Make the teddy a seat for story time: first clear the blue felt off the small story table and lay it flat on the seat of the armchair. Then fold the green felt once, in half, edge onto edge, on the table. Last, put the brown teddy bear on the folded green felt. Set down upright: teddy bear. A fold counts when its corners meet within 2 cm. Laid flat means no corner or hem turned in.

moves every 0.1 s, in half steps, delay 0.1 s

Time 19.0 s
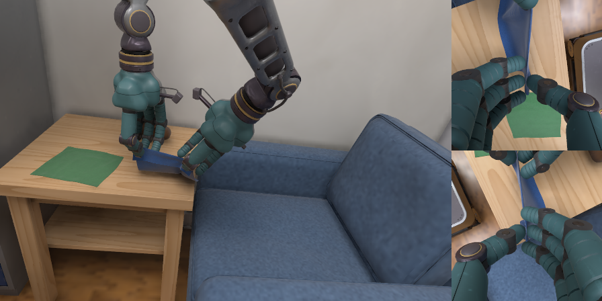C529 R493600420453584528539491592000t500484732i537502733m500512735r463501733e476474315 L454600432505600503478504402001t500514729i537486733m500485733r463486733e435404413

R511486495 L511484500
Li500501500r500501500
R501498497
hold
Lm500502500
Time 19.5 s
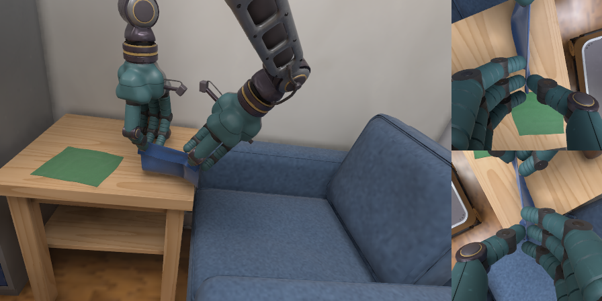C529 R496596419454584529541492591000t500484732i537502733m500512735r463501733e477472314 L457596432506600503475505403001t500514730i537487733m500485733r463487733e433400410

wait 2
R503500497 L499498498t500498500
Li500501500
hold
Lm500503499r500501500
Lt500498499i500501500
R501498497
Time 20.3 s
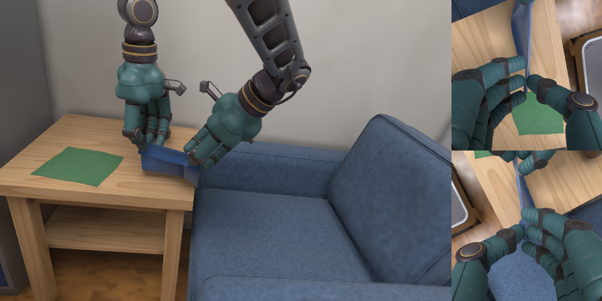C529 R497596419454584529541492591000t500484732i537502733m500512735r463501733e477472314 L456595432506600503475504403000t500514730i537488733m500485734r463488733e433400411

hold
R510496493502504499500 L515496500500506500500
R523494488500512500500 L533494501499512498500
R541488480500520500500 L558490503500522496500
R554486475499526498500e508476483 L580488505500530496500e487516530
R565486468497530499500 L594486505500534496500
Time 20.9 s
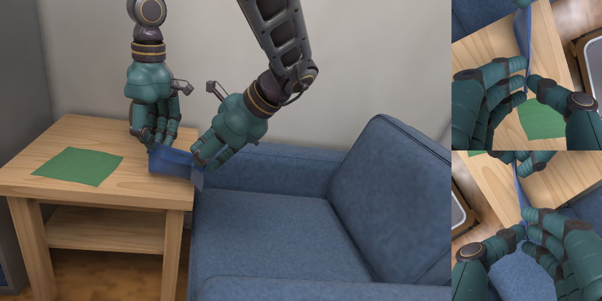C529 R502595417457584533550492586000t500484732i537502733m500512735r463501733e479469310 L465594433508600502464505407000t500514730i537488733m500485734r463488733e432401411

R569484468497532499500 L597484508501536493500
R569484468497532499500 L599484508501538491500
R567484469497532499500 L601484507501536491500
R567486469497534497500 L602488509501536491500
R567490469497534497500 L602490509500536489500
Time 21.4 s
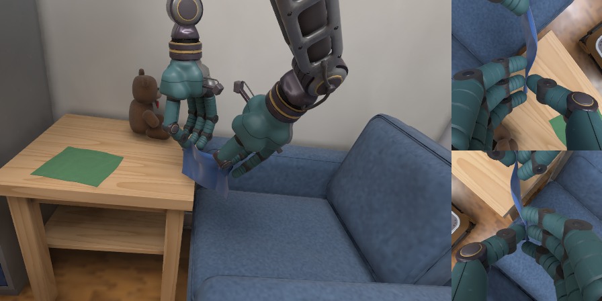C529 R520591410469585542573493568000t500484732i537502733m500512736r463501733e483460302 L490590435512599499436507424000t500514730i537488733m500485734r463488733e432405416

R568496471497532499500 L601498507500538489500
R569506473497532499500 L603506506500538489500
R566520472497532499500 L604522503501536491500
R561532476499532498500 L602532504501534491500
R558544477499530498500 L594544501501532491500
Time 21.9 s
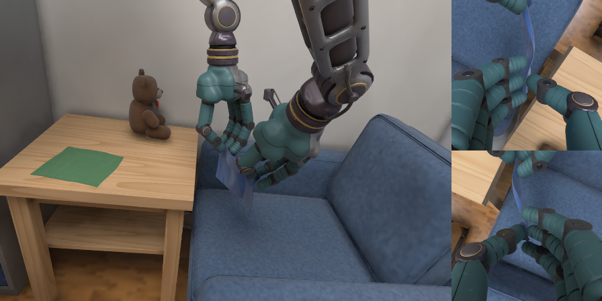C529 R538593403484587547590494543000t500484732i537502733m500512736r463501733e485456296 L516592438516598493414511450000t500514730i537488733m500485734r463488733e435418425

R553554482499528498500 L590554501501528491500
R550560485499526498500 L584564499499526492500
R546568487499524498500 L581570496499524494500
R542572486499524498500 L577574497501524493500
R540574487499524498500 L576576496501522493500
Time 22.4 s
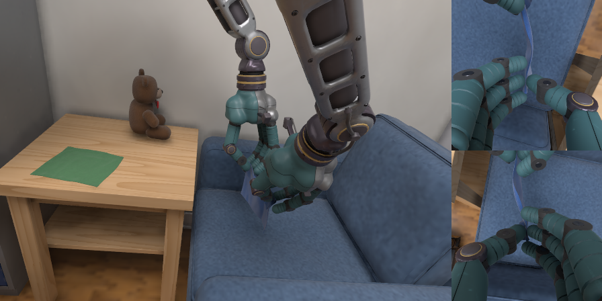C529 R552608399495587548598494520000t500484732i537502733m500512736r463501733e487466296 L539608438516598487404512474000t500514730i537488733m500485734r463488733e446443431

R541572489498524496500 L573576497501522493500e534624503
R541572489498522496500 L575576496501522493500e533630495
R539572490499522498500 L573576497501522493500e536634482
R539572490499522498500 L573574497504522494500
R522568491499520498500 L550572496504518494500
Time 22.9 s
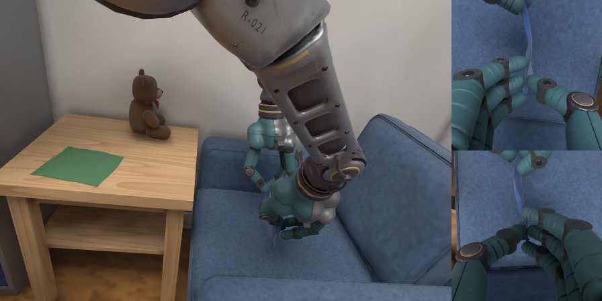C529 R563628396504588547600495500000t500484732i537502733m500512736r463501733e486485299 L558627438515597481401514495000t500514730i537488733m500485734r463488733e457475429

R499562494497516499500 L522564495503514497500
R477552497495510498500 L488554498504506498500
R459542500492504501500 L470544496503502501500
R452536499492502501500 L455536496503500503500
R448534501493500503500 L451534497502500504500
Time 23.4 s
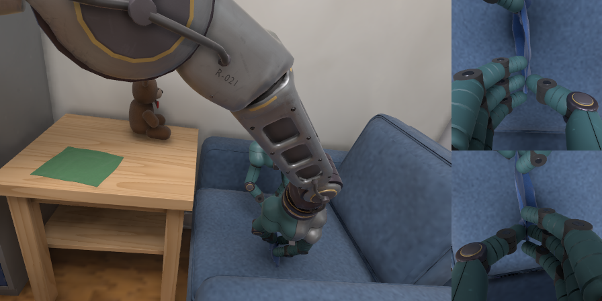C529 R560642395507590543600496491000t500484732i537502733m500512736r463501733e483496303 L559642437512597480401513504000t500514730i537488733m500485734r463488733e462495422

R447536499493500503500 L451532497502500506500
R449534498491500504500 L451532497501500506500
R450534500492500506500 L451532497501500506500
R452532499492500506500 L452532499501500506500
R465530500 L465530495501500506500
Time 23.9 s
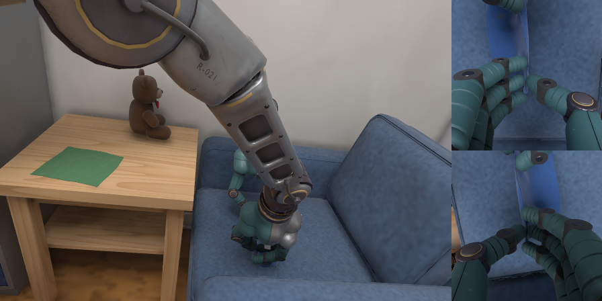C529 R547652395504593536600499491000t500484732i537502733m500512736r463501733e479496309 L546651437508598481400509504000t500514730i537488733m500485734r463488733e459494426

R482524499496500502500 L483528496
R498522496 L501526497
R510518498 L510524498
R514516498 L512522497
R512516497 L514520498
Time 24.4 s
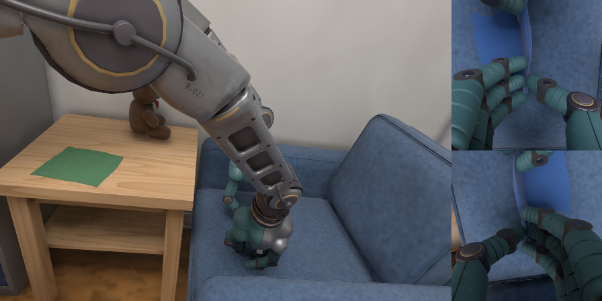C529 R545658395503594534600500491000t500484732i537502733m500512736r463501733e476502311 L544658437505598481400506504000t500514730i537488733m500485734r463488733e459500424

R508512499 L508514499
L504506498
Lr500501501
hold
hold
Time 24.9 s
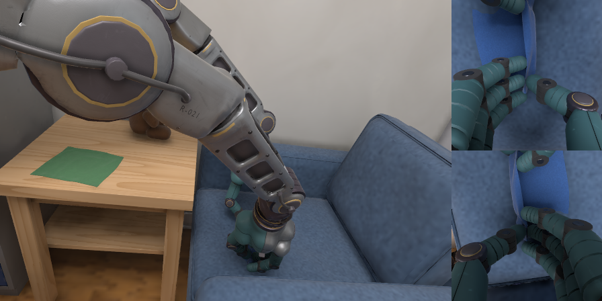C529 R546660395503594534600500491000t500484732i537502733m500512736r463501733e475509310 L545660437505598481400506504000t500513730i537488733m500485734r463489733e460505421

hold
Lt500498500
R501498497t500504498i500503501m500495498r500503501 Lt500501500i500499500m500502499r500498500
Rt500496499i500512502m500504499r500513502 Lt500507501i500493501m500496500r500492501
Rt500489500i500520502m500512499r500520501 Lt500514502i500487501m500490500r500487501
Rt500487501i500520501m500514500r500513500 Lt500516502i500486501m500489500r500486501
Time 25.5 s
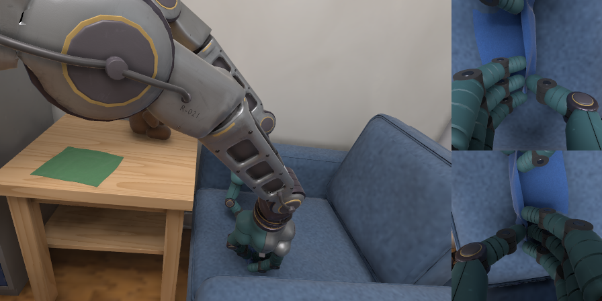C529 R546660395503594534600500491001t500484731i537506734m500513735r463505734e475509310 L545661437506598481400507504001t500514729i537487733m500485734r463488733e460505422

Rt500489501i500515500m500511500r500515500 Lt500514502r500486501
Rr500511501 Lt500506501m500496501r500487502
Rr500508501 Li500499500r500489502
Rr500504501 Lr500492502
R499488498r500503501 L499490498r500494502
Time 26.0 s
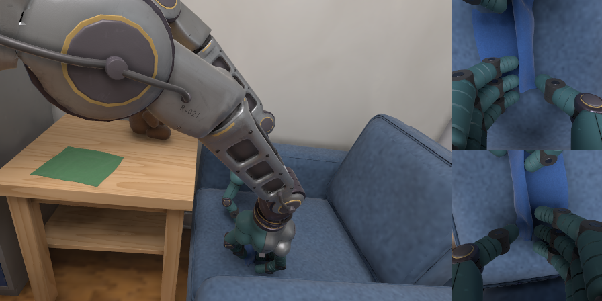C529 R546660395503594534600500491027t500471732i537527734m500526735r463525734e475509310 L545661437506598482400507504028t500530732i537473734m500473735r463472734e460505422

R499472498 L499472498t500499500m500501500r500493502e492494512
R500454496t500494500i500506500m500506500r500507500 L501456497t500497500i500503500m500503500r500504500
R499444492 L500452496501500502500
R498440481497500499500r500504500 L502458484502500504500r500507499
R499434468494500496500 L504468470505498507500r500506500
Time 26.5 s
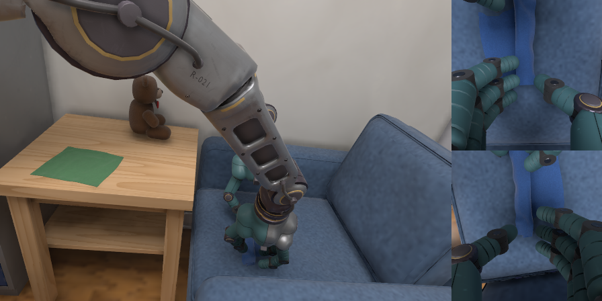C529 R546653395504594534600499491035t500467732i537531734m500530735r463531735e478497311 L545654437506598482400506504024t500528732i537475734m500475735r463470735e459497425

R500424454491500493500 L506478458510498509500t500497499m500502499r500501499
R500416444488500492500 L508480449513498510500t500499500m500500499r500503500
R500412439486500493500 L507482445513496510500
R500412439486502493500e465398530 L507482445515496509500t500501500m500499500
R501418441486502493500e460410533 L507486449515496509500
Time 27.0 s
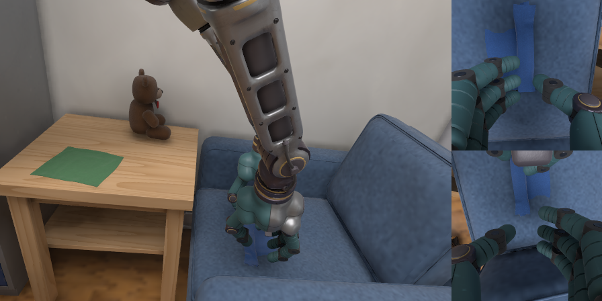C529 R546633383512595528599490490039t500465732i537533734m500532735r463533735e479466311 L547648427500599490400500501021t500526732i537476734m500477734r463475735e467486418

R501428447486500493500e460428533 L506486454513498510500
R502446460489500496500e463452531 L507488465509498507500
R501462471490500498500e471472528 L504492474506500504500
R501480482e476490525 L501496487503500503500
hold
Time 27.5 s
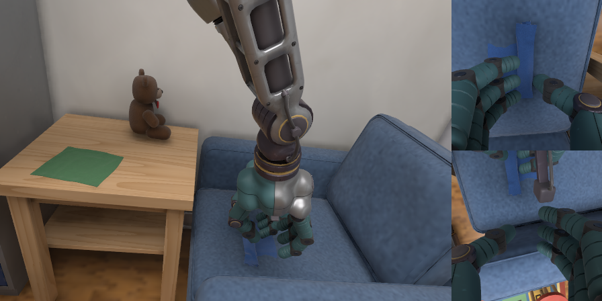C529 R546616371519596521598483490040t500465732i537533734m500532735r463533735e472445313 L548645417494600500400494498022t500527732i537476734m500476734r463476735e475480406

hold
hold
hold
R501498497 L501498497
L499502498501500502500
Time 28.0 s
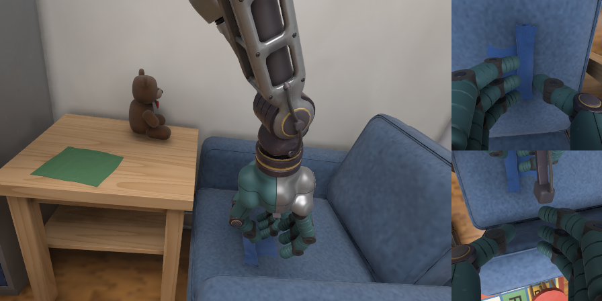C529 R546615370519596519598483491040t500465732i537533734m500532735r463533735e471445314 L548645416493600500400493498022t500527732i537476734m500476734r463476735e476480405

L489518500500500504500
L478534501499500509500
L471548499500500511500
L476548499501500508500
L482538499501500506500
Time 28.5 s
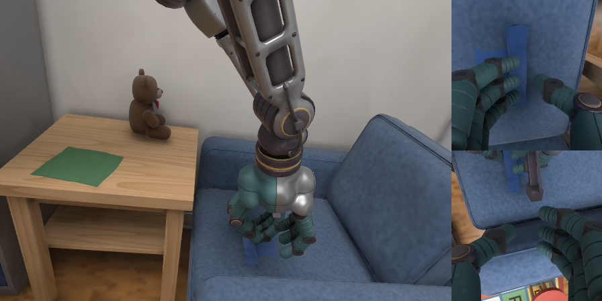C529 R546615370519596519598483491040t500465732i537533734m500532735r463533735e471445314 L544653417487599499401487498022t500527732i537476734m500476734r463476735e477487404

L491526499
L497522499
L497522497
L497522499
L500518500
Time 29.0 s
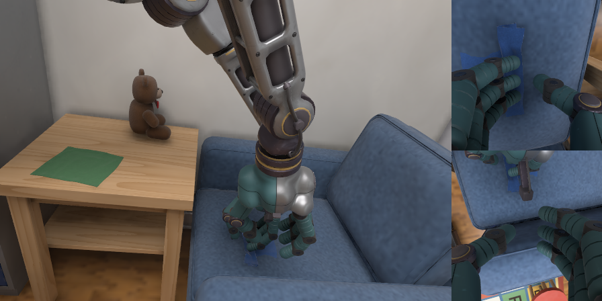C529 R546615370519596519598483491040t500465732i537533734m500532735r463533735e471445314 L541660417485599499401485498022t500527732i537476734m500476734r463476735e477496402

Lm500500501
L497508499501500502500
Lr500498501
Li500498501m500498501
Lm500497501r500497501
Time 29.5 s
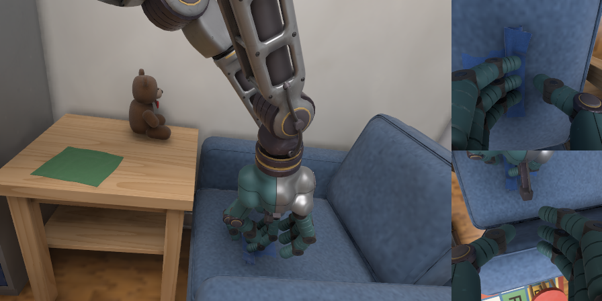C529 R546615370519596519598483491040t500465732i537533734m500532735r463533735e471445314 L542661417485599500401485498020t500527732i537478734m500478734r463478734e477498401

L493506499i500497501m500497501
L481506497m500496502r500496501
L469506498500500504500i500497501r500496501
L460506498i500498501r500497501e487500521
L460506498i500499501r500499501
L458506498501500506500r500500501
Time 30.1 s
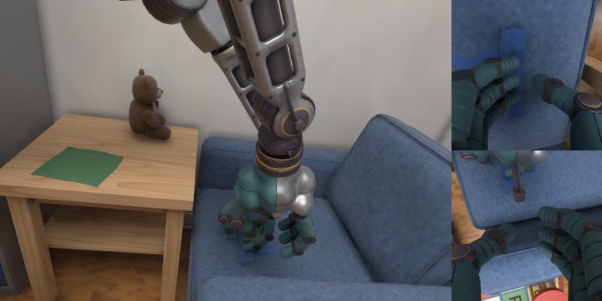C529 R546615370519596519598483491040t500465732i537533734m500532735r463533735e471445314 L538661417485599500401485498024t500527732i537475735m500475735r463474735e476495404

L457506497i500501500m500500501r500501501
L457506497499500507500i500502500
L457506497499500507500m500501500r500502500
L457506497499500507500m500502500
L462504497499500507500r500502500
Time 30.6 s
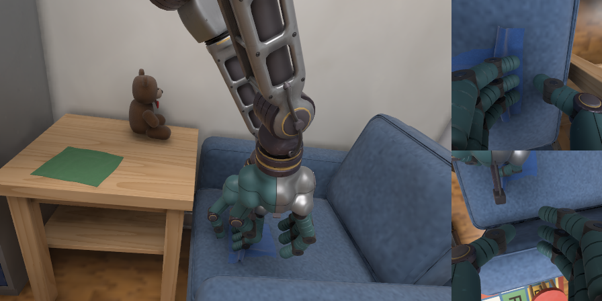C529 R546615370519596519598483491040t500465732i537533734m500532735r463533735e471445314 L529661417483599500401483498024t500527732i537476735m500474735r463474735e475489407

L471494499499500507500m500502500r500502500
L484478498i500500499
L508452499500500500500r500501499
L528428499500500496500m500500499r500500499
L541412500499500487500
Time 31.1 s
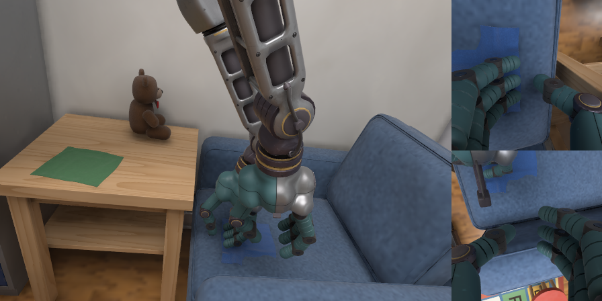C529 R546615370519596519598483491040t500465732i537533734m500532735r463533735e471445314 L523657416482598500402482499022t500527732i537476734m500476735r463477735e474482409

L545410498499500483500r500499500
L539416501500500480500e476428525
L534430498499500483500
L524450501498498490500
R500500500 L517468499498500494500
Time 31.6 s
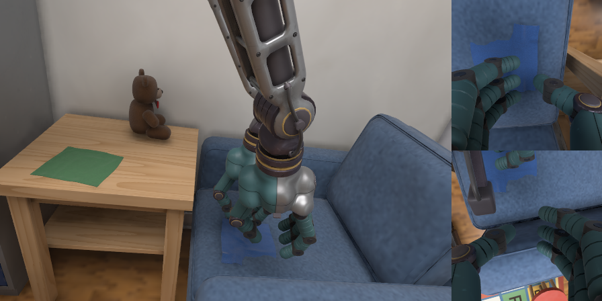C529 R546615370519596519598483491040t500465732i537533734m500532735r463533735e471445314 L534636417497600501400497499022t500527732i537476734m500476734r463477734e470460411

L508486499499500498500
hold
hold
hold
R497496499t500497500i500503500m500503500r500503500 L484492498t500504500i500496500m500496500r500496500
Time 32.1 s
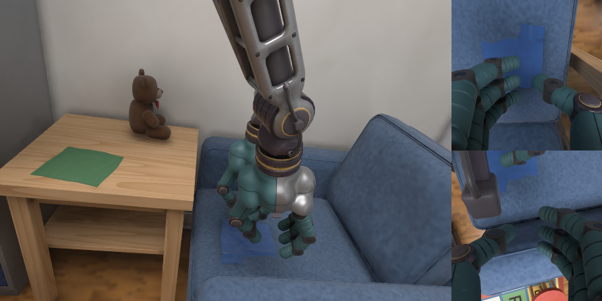C529 R546615370519596519598483491040t500465732i537533734m500532735r463533735e471445314 L536631417500600500400500498022t500527732i537476734m500476734r463477734e469457412

R496492500t500491500i500508500m500509500r500509500 L462482497t500505500i500495500m500495500r500495500
R490486502t500487500i500512500m500513500r500513500 L436470497
R488482503i500510500 L419464498
R485482504 L405460497r500499500
R485480504 L399456498
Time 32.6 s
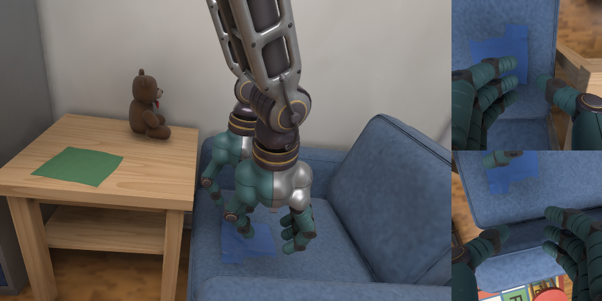C529 R544612371519596519598482491063t500453732i537544734m500545735r463545735e470442314 L522625416501600501400501498032t500531732i537471734m500471734r463472734e465446413

R485480504 L398456496499500503500
R486480504 L397456494
R485482504 L397458494e450446519
R487480506 L398458496
R485480506 L397458498
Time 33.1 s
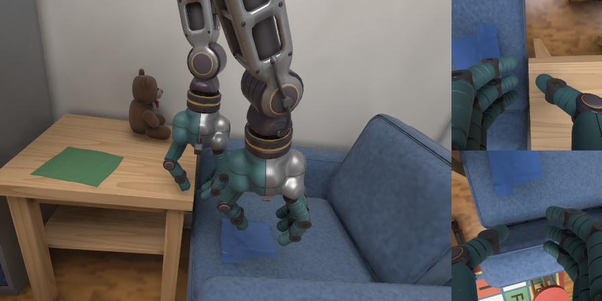C529 R540607373519596519598482491066t500451732i537545734m500546735r463546735e466437315 L495614415503600500400503498032t500532732i537471734m500471734r463471734e455425412

R481482506 L397458498
R472484512498494501500 L397462503501494506500
R463484520498488501500 L395466510501488506500
R447488529497480503500 L397474518498482505500
R433492537495472504500 L399480528498474505500
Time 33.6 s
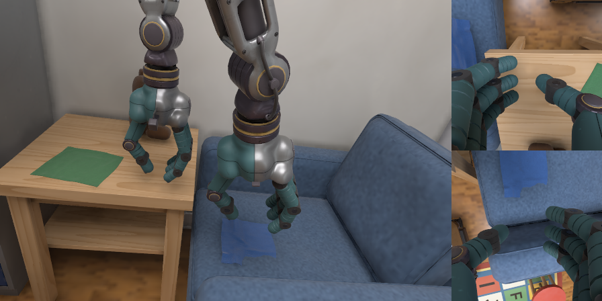C529 R532603377518596519598482497066t500451732i537545734m500546735r463546735e462432317 L468604417502600500400502493032t500532732i537471734m500471734r463471735e445409409

R424496541494466502500 L408490535500468504500
R421500545494464502500 L420494537500466504500
R421500545493464505500 L426498536500466504500
R422500546493464505500 L432498540500466504500
R422502546493464505500 L435500537500466504500
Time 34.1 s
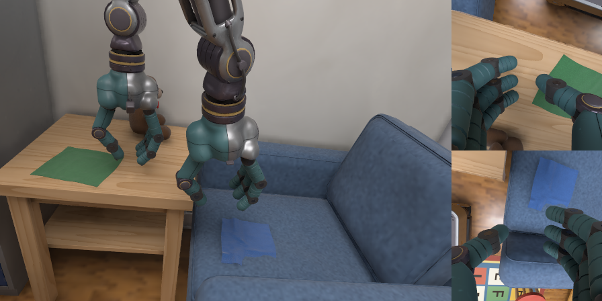C529 R511602388510598518595485528066t500451732i537545734m500546735r463546735e456429321 L446601426502600500407501464032t500532732i537471734m500471734r463471734e434404414

R419502545495464504500 L435500537501466502500
R421502545494464502500 L435498537501466502500
R421500545494464502500 L433498537501466502500
R422500546494464502500 L436498538501466502500
R420500547494464502500 L436498538501466502500
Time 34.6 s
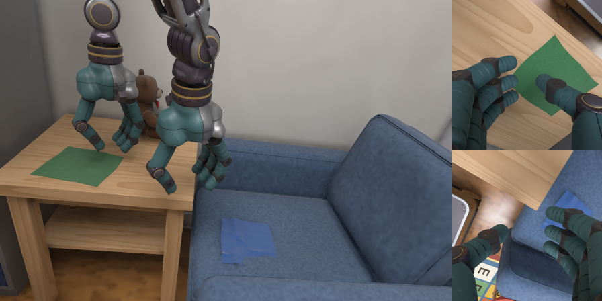C529 R490603400503599515580489559066t500451732i537545734m500546735r463546735e449429328 L428601436500600500422500437032t500532732i537471734m500471734r463471734e421404422

R419500545494464501500 L436498538500466500500
R419500545494464501500 L435498537500466500500
R420502547494464501500 L435498537500466500500
R422502546494464501500 L437496536500466500500
R419500545496464500500 L435498537500466500500
